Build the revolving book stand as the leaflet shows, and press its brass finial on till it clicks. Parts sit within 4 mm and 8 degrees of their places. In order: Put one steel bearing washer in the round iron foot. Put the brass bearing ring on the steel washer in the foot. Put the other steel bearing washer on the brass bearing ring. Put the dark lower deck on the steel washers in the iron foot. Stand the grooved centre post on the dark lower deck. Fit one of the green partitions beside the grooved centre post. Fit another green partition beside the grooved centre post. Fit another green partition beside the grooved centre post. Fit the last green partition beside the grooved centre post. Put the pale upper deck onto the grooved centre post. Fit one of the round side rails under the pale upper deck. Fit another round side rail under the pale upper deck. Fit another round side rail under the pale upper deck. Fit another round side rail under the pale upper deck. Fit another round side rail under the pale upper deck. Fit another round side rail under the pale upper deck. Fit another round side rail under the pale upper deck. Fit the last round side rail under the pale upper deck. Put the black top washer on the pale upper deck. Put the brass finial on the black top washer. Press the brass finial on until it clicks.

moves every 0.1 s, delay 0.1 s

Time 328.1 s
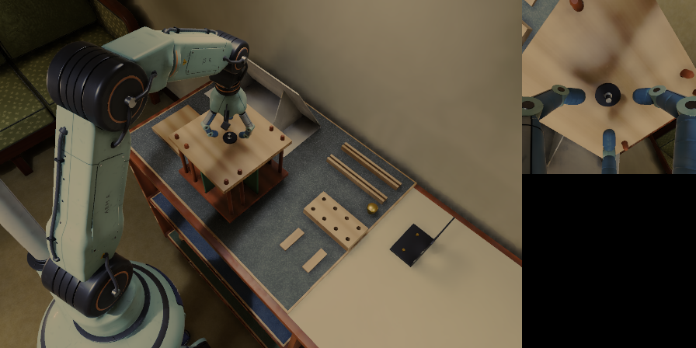C557 R477701415495600501415495552077t500454643i540523643m460523643e442598347

Rt500479499m482510499
hold
hold
hold
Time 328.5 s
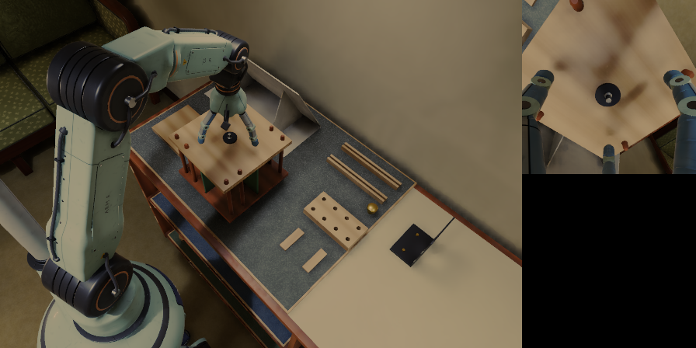C557 R477701415495600501415495552142t500418647i570541647m429541647e442598347

R500492500t500513500i489494500m511494500
R500483500
R500482500t500511499i490494499m509495499
R500486500t500506499i491494499m508495499
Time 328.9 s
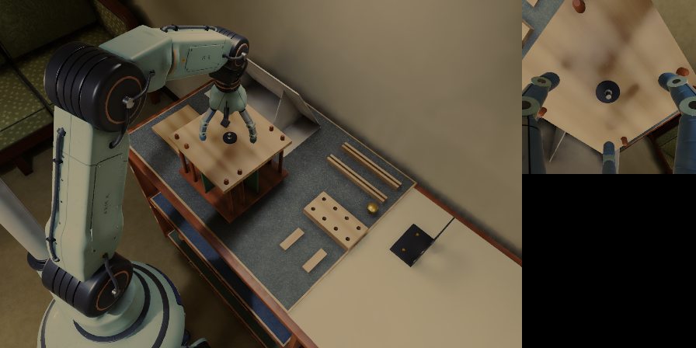C557 R477697415495600501415495552128t500428647i562536647m438536647e441597346

R500492500t500505500i490494500m509495500
Rt500505500i489494500m510494500
Rt500506500i489494500m511494500
Rt500507500i489494500m510494500
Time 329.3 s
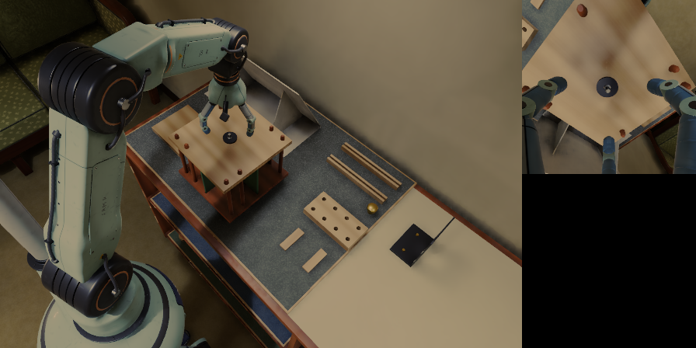C557 R477693415495600501415495552106t500436647i551529646m448530647e440597344

Rt500508500i489494500m510494500
Rt500509500i489494500m510494500
Rt500509500i490494500m510494500
Rt500509500i490494500m511494500
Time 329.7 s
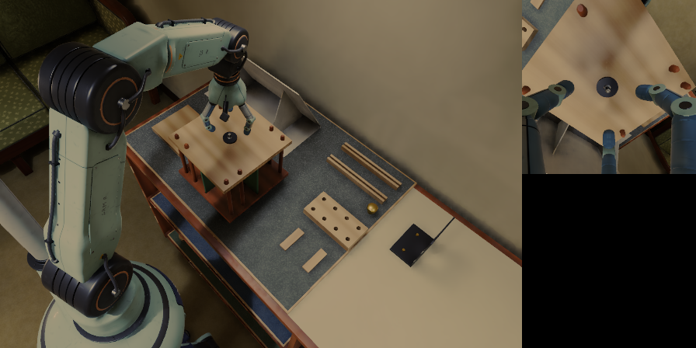C557 R477693415495600501415495552080t500445647i538522646m460523647e440597345

Rt500511500i496497500m510494500 B500498500
Rt500512500i496498500m505498500 B500493500
Rt500512500i497498500m504498500 B500486499
Rt500502500i498499500 B500480499
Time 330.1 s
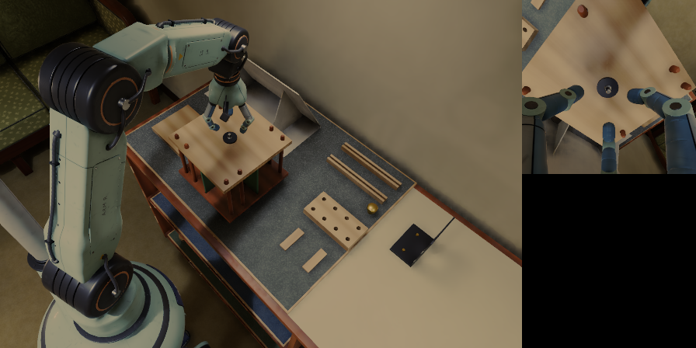C557 R478693414495600501415496552055t500460647i529517646m471517647e442597342

R502499498t500508498i487493496m514492496 B500475499
Rt500503500i499499500m502499500 B499471499
Rt500513496i487493495m513492494 B499467499
Rt500502501i505503502m494503502 B499466499
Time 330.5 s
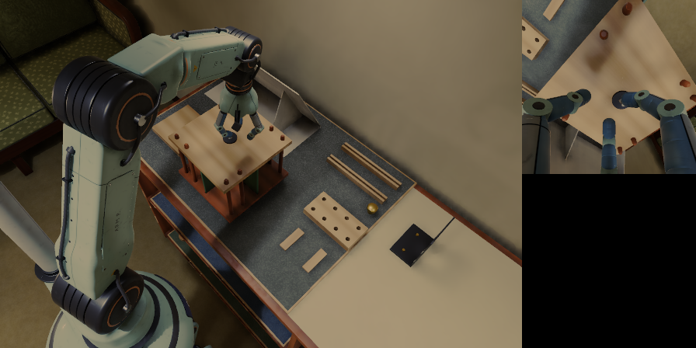C557 R487693405495600501415495553040t500468646i522513645m478513645e451597333

B500465499
B500467499
B500469499
B499473499
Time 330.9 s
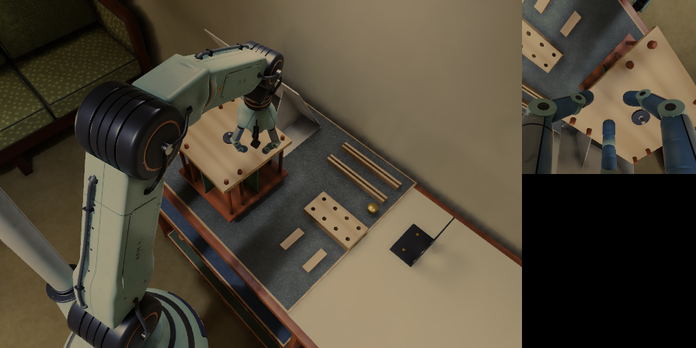C557 R496693395495600501415495553044t500469647i525515646m475515647e459597325

B499477499
B500483499
B500489500
hold
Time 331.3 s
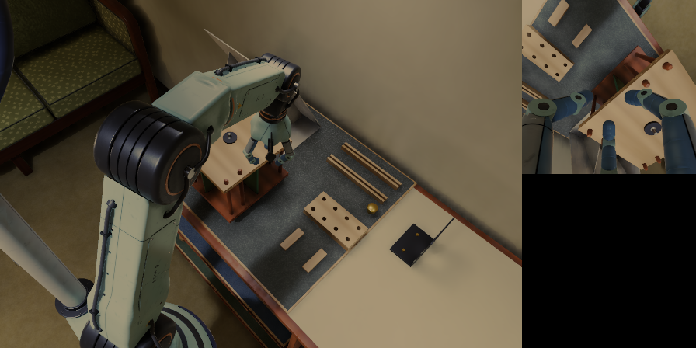C557 R504693386495600501415495553045t500469647i526515647m473515647e466597316

hold
hold
hold
hold
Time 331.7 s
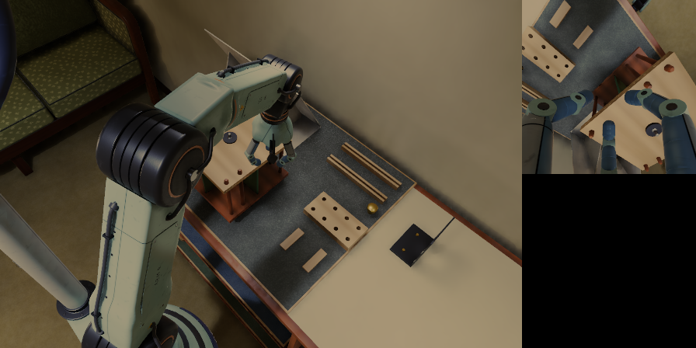C557 R504693386495600501415495553045t500469647i526515647m473515647e466597316

R514509500500505500500
R527518501500511500500
R537525502499516500500
R543528502499521499500
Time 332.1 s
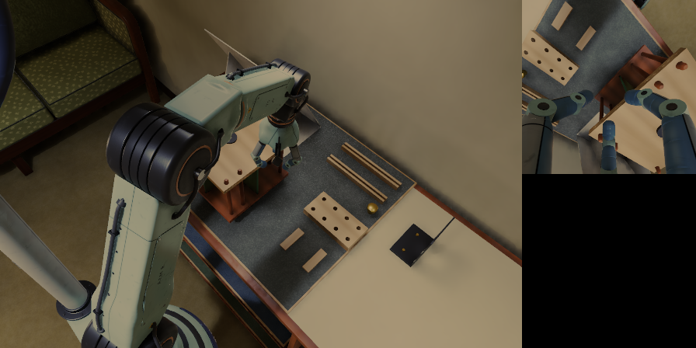C557 R511698387495600501422495562045t500469647i526516647m473515647e472601321

R545530502499524499500
R546531502499526499500
R545530502499528498500
R545530502499529498500
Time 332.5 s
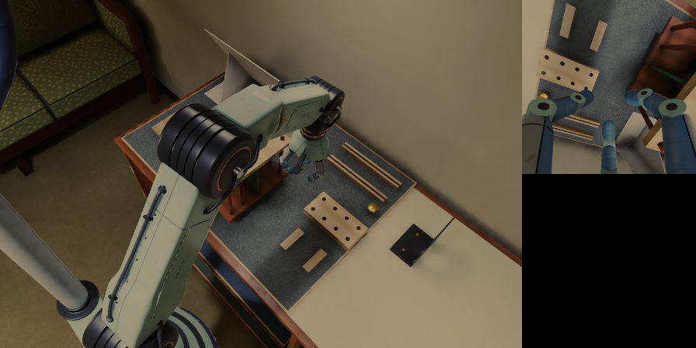C557 R531711387496600500450497586045t500469647i526516647m473515647e485611328

R545529502500529498500
R546530502500530498500
R547530502500531498500
R546531502499530499500
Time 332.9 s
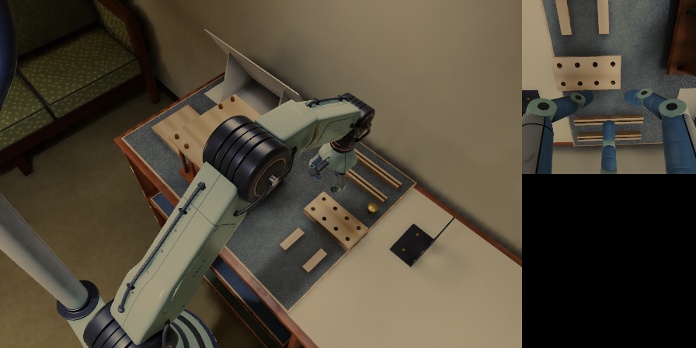C557 R548722388497600501486499599045t500469647i526516647m473515647e495622332

R544532500500528499500
R543533498500526498500
R542533497500524498500
R540533496500521498500
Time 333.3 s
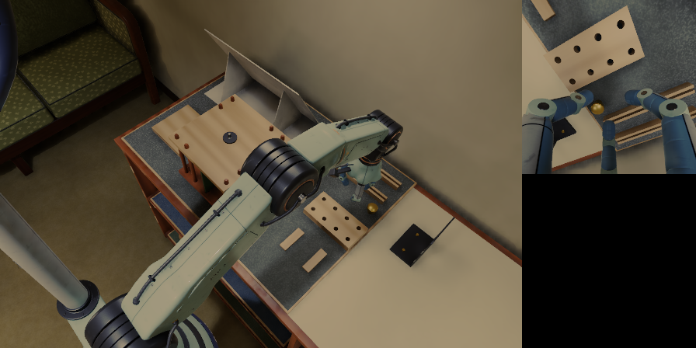C557 R568736388498600500528500596045t500469647i526516647m473515647e507641336

R533528497500516498500
R524521498500511499500
R513511498500506499500
hold
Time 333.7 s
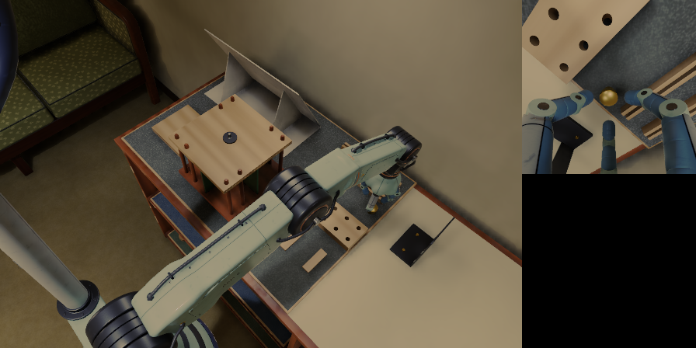C557 R582748387499600500551501586045t500469647i526516647m473515647e516662336

R500499501
R500500501
hold
R500501500
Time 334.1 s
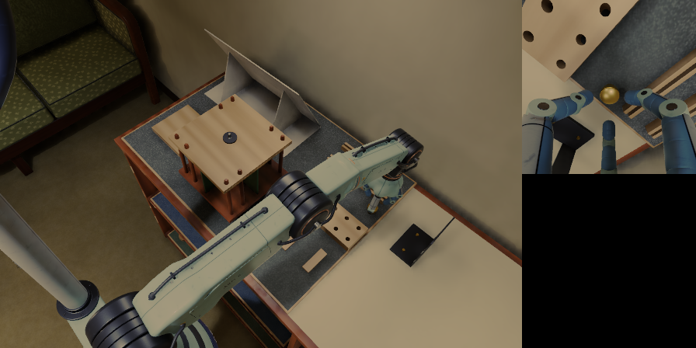C557 R583749387500600500553500585045t500469647i526516647m473515647e516663336

R501508501
R502516502
R502519501
R501517501
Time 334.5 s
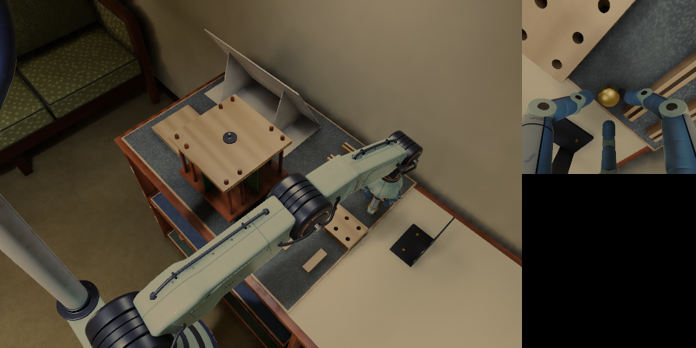C557 R583753387500600500553500585045t500469647i526516647m473515647e516667337

R500515500
R500512500
R500507500
R500503500
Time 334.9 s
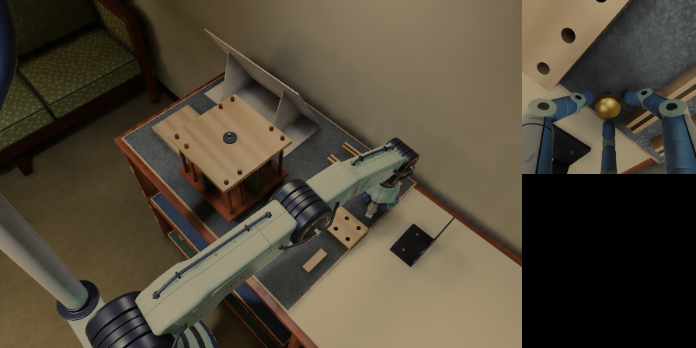C557 R584760387500600500553500585045t500469647i526516647m473515647e517672337

hold
hold
Rt500505500i496497500m505497500
hold
Rt500505500i496497500m505497500
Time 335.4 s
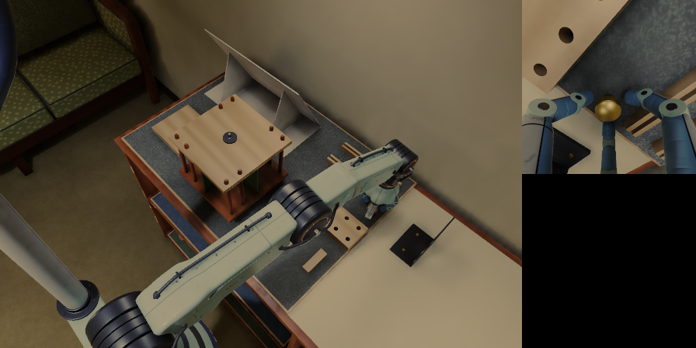C557 R584760387500600500553500585044t500470647i526515647m474515647e517672337

Rt500505500i496498500m505497500
Rt500505500i496498500m505497500
Rt500505500i496498500m505497500
Rt500501500i495497500
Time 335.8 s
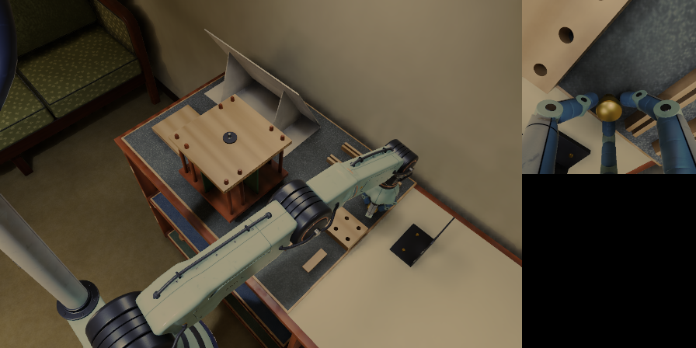C557 R584760387500600500553500585030t500477647i520512647m481511648e517672337

Rt500505498i495497498m506497497
Rt500511495i488493493m514492492
Rt500517492i481489489m521488488
Rt500517492i480489489m520488488
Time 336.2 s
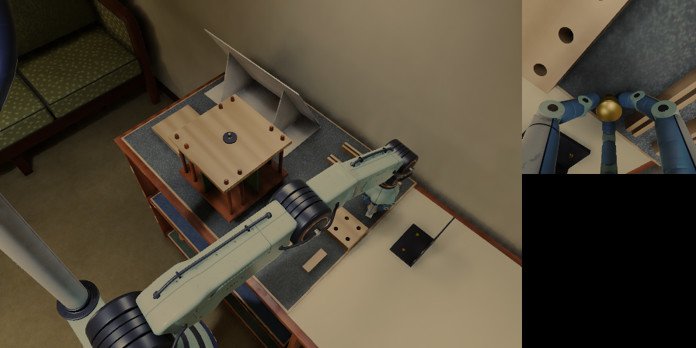C557 R584760387500600500553500585026t500479647i519511646m483510646e517672337

hold
hold
hold
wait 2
R500487500
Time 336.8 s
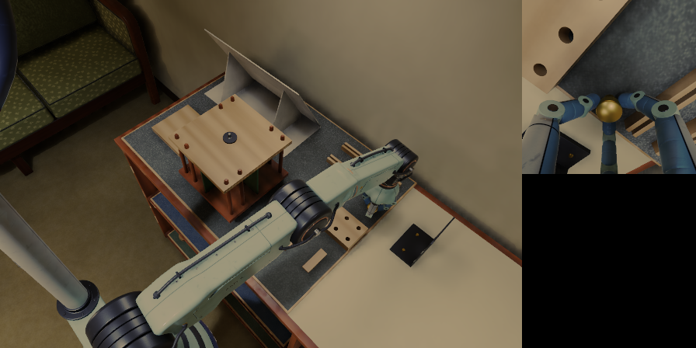C557 R584760387500600500553500585026t500479646i519511646m483510646e517672337

R498475501
R490469502
R479470504
R469468506
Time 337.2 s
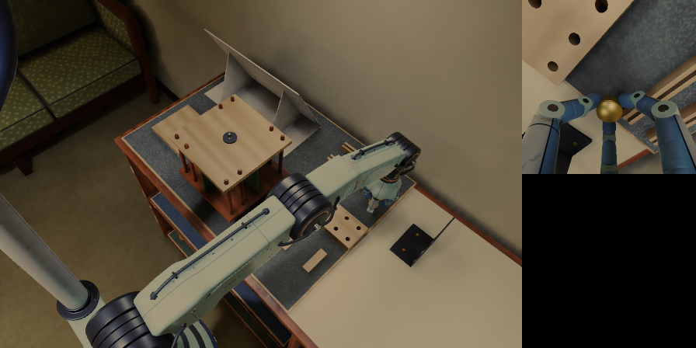C557 R581750388500600500553500585026t500479646i519511646m483510646e514658337

R462467508
R459467509
R459467509
R459467508
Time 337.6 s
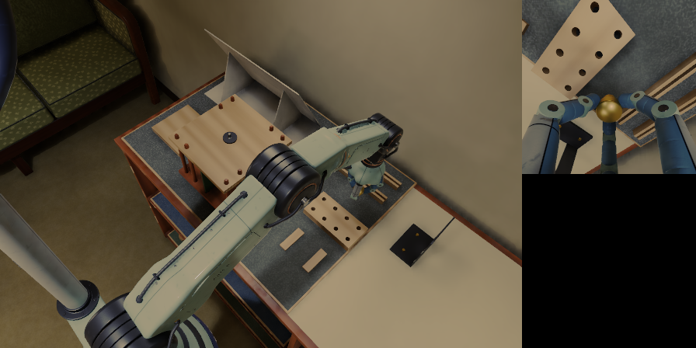C557 R565736391501600500553499585026t500479646i519511646m483510646e503636337

R458467509
R458467509
R459467509i481488489m518487489
R460467509
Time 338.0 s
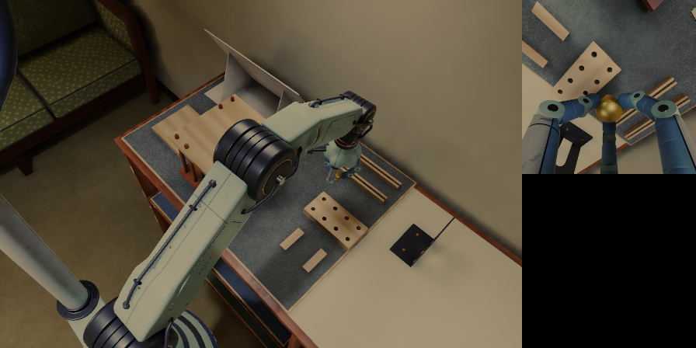C557 R549723394501600500553500585026t500479646i519511646m483510646e494625336

R460468509
R458469510
R458470510
R457471511
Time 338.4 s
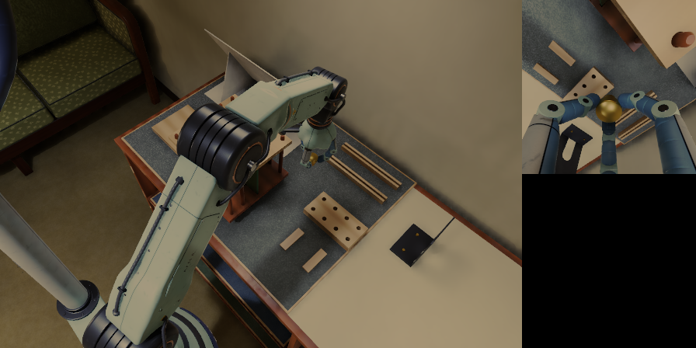C557 R528708399501600500553500585026t500479646i519510646m483510646e480611332

R455473512
R454480514
R453486515
R451490515
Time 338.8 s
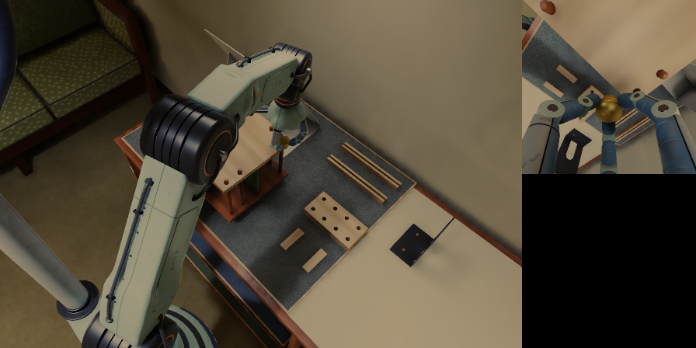C557 R511698403501600500553500585026t500479646i519510646m483510646e472607331

R450492516
R450493516
R452493515
R461494512
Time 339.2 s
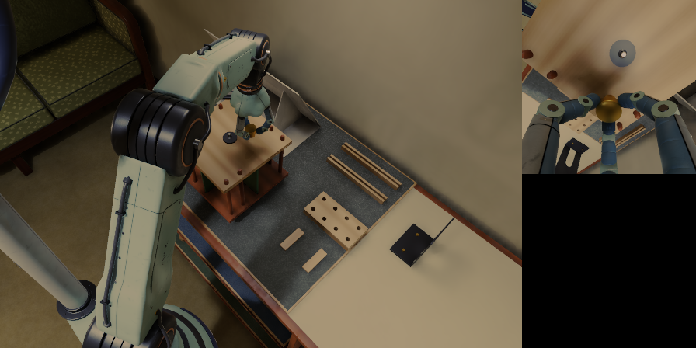C557 R490694410500600500553500585026t500479646i519510646m483510646e463604332

R472496508
R485498504
hold
hold
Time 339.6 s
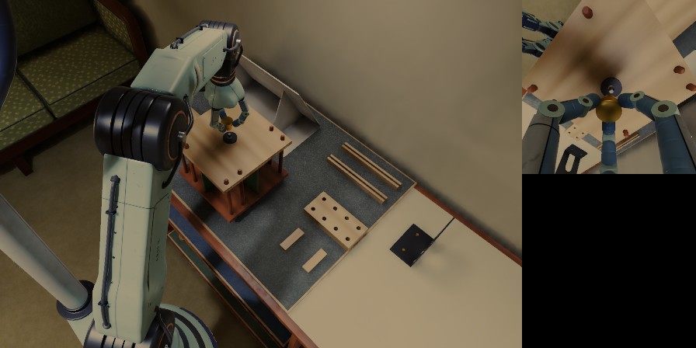C557 R477693414500600499553500585026t500479646i519510646m483510646e458604333

hold
R501507502501500502500
R503514503501500503500
R503516502501500503500
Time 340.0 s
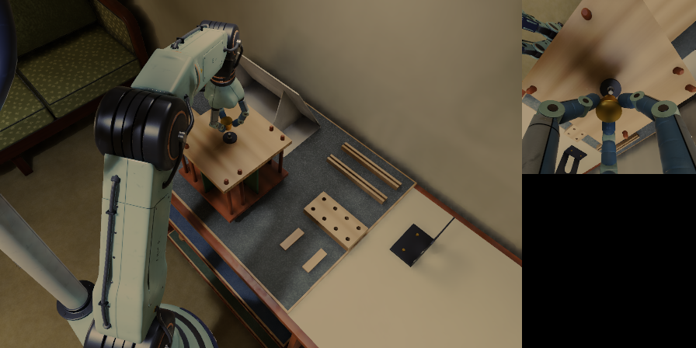C557 R477694414499600500553500585026t500479646i519510646m483510646e458604333

R502514501
R501510500
R500507500
R500504500
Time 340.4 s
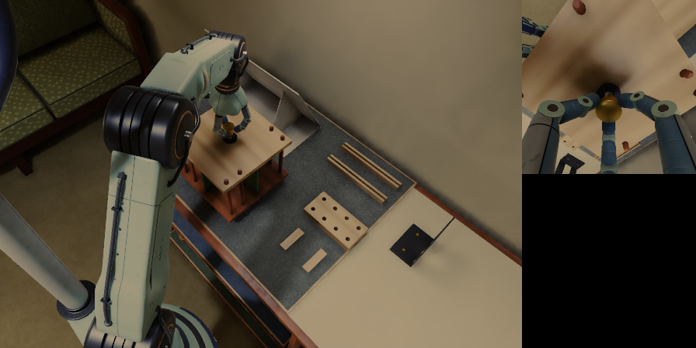C557 R478700415496600501553501585026t500479646i519510646m483510646e460606335

hold
Ri482488490m517488490
hold
hold
